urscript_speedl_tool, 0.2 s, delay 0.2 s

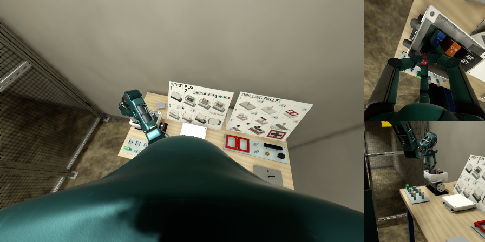R -298 691 375, 0 100 0, 97 0 -24, 13, tips 0 -14 151, 14 8 152, -13 8 152. Base. Camera 853, 0 89 45, 100 0 0

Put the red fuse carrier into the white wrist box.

speedl(in_tool([0.000, 0.000, 0.022, 0.00, 0.00, 0.00]), a=5)
rq_move(228)
set_thumb([0.000, 0.018, -0.015])
set_index([-0.020, -0.013, -0.023])
set_middle([0.026, -0.013, -0.031])
set_base([0.000, 0.000, 0.00])
